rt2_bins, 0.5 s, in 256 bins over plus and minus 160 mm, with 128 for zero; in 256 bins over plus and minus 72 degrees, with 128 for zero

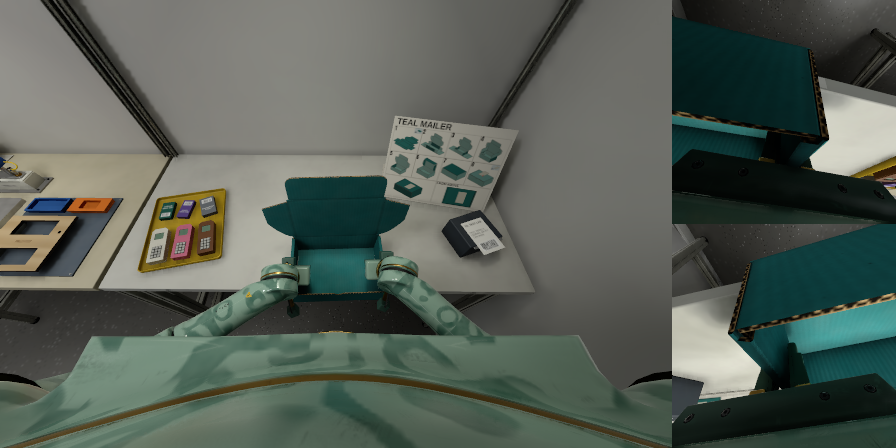R 361 -134 901, 50 -1 -86, -2 100 -2, 13. L 348 125 887, 48 3 -87, -1 100 3, 9. Base. Head 0 57. Camera 88 -1 1548, 54 0 -84, 0 -100 0

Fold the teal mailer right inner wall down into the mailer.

0 128 128 128 131 128 130 255 128 128 128 128 128 128 243 128 128 128 128 128
